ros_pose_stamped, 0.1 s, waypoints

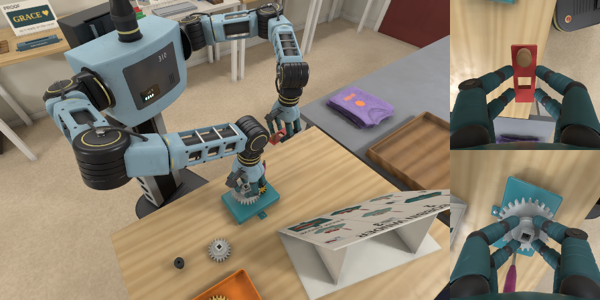R 496 -64 919, 1 -3 -100, -100 4 -1, 16, tips 19 -15 131, 19 18 131, -19 16 131, -19 -14 131. L 492 166 956, 0 0 -100, -96 26 -1, 25, tips 19 20 131, 19 -21 131, -19 -21 131, -19 20 131. Base. Camera 677 -405 1531, -39 53 -75, 82 57 -3
right_pose: {position: {x: 0.4962, y: -0.0640, z: 0.9186}, orientation: {x: 0.693, y: -0.721, z: 0.015, w: 0.006}}
right_gripper: {position: 0.0159}
right_thumb: {thumb_x: 0.0187, thumb_y: -0.0146, thumb_z: 0.1307}
right_index: {index_x: 0.0186, index_y: 0.0175, index_z: 0.1309}
right_middle: {middle_x: -0.0186, middle_y: 0.0164, middle_z: 0.1307}
right_ring: {ring_x: -0.0186, ring_y: -0.0140, ring_z: 0.1306}
left_pose: {position: {x: 0.4925, y: 0.1662, z: 0.9556}, orientation: {x: -0.607, y: 0.795, z: -0.003, w: 0.000}}
left_gripper: {position: 0.0247}
left_thumb: {thumb_x: 0.0186, thumb_y: 0.0195, thumb_z: 0.1314}
left_index: {index_x: 0.0186, index_y: -0.0213, index_z: 0.1308}
left_middle: {middle_x: -0.0186, middle_y: -0.0208, middle_z: 0.1308}
left_ring: {ring_x: -0.0186, ring_y: 0.0201, ring_z: 0.1307}
base: {forward: 0.0000, left: 0.0000, turn_left: 0.000}

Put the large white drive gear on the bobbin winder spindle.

right_pose: {position: {x: 0.4954, y: -0.0638, z: 0.9063}, orientation: {x: 0.690, y: -0.724, z: 0.016, w: 0.005}}
right_gripper: {position: 0.0010}
right_thumb: {thumb_x: 0.0183, thumb_y: -0.0074, thumb_z: 0.1282}
right_index: {index_x: 0.0196, index_y: 0.0067, index_z: 0.1271}
right_middle: {middle_x: -0.0176, middle_y: 0.0073, middle_z: 0.1277}
right_ring: {ring_x: -0.0176, ring_y: -0.0071, ring_z: 0.1283}
left_pose: {position: {x: 0.4922, y: 0.1661, z: 0.9556}, orientation: {x: -0.604, y: 0.797, z: 0.000, w: 0.000}}
left_gripper: {position: 0.0105}
left_thumb: {thumb_x: 0.0186, thumb_y: 0.0095, thumb_z: 0.1282}
left_index: {index_x: 0.0186, index_y: -0.0043, index_z: 0.1246}
left_middle: {middle_x: -0.0186, middle_y: -0.0040, middle_z: 0.1249}
left_ring: {ring_x: -0.0186, ring_y: 0.0045, ring_z: 0.1254}
base: {forward: -0.0002, left: 0.0001, turn_left: 0.000}
